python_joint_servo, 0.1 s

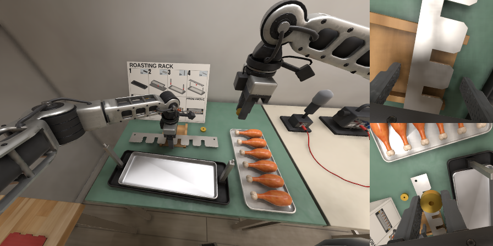R joints 95 51 -79 114 -81 102 166, 393 -197 254, 1 0 -100, -98 21 -1, 28. L joints 74 13 -93 74 -103 80 -35, 477 26 29, 0 0 -100, -99 14 0, 85. Torso joints 483. Base. Head -4 46. Camera 120 -6 497, 69 -5 -72, -7 -100 0
right.servo_j([1.658, 0.890, -1.377, 1.988, -1.416, 1.782, 2.900])
right.gripper.move(0.028)
left.servo_j([1.297, 0.222, -1.631, 1.295, -1.797, 1.390, -0.613])
left.gripper.move(0.085)
torso.move(0.483)
base.move(0.000, 0.000, 0.000)
head.move(-0.070, 0.801)

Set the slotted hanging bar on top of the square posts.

right.gripper.move(0.018)
left.servo_j([1.281, 0.216, -1.639, 1.279, -1.808, 1.371, -0.620])
head.move(-0.068, 0.798)
